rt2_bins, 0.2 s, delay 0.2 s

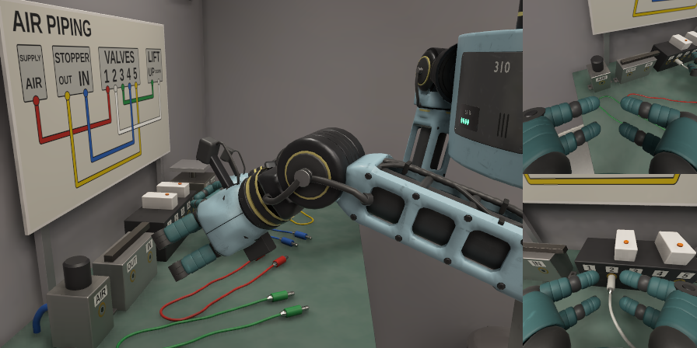R 598 -176 80, 90 -14 -41, -15 -99 0, 22, tips 19 -19 109, 19 19 109, -19 19 109, -19 -20 109. L 599 172 152, 65 -50 -57, -61 -79 1, 22, tips 19 19 109, 19 -19 109, -19 -19 109, -19 19 109. Base. Camera 561 695 380, -11 -96 -25, -99 11 0

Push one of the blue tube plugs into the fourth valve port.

0 118 130 129 127 133 169 206 128 128 128 128 128 128 128 128 128 128 128 128 128 128 128 128 128 128 205 128 128 128 128 128 128 128 128 128 128 128 128 128 128 128
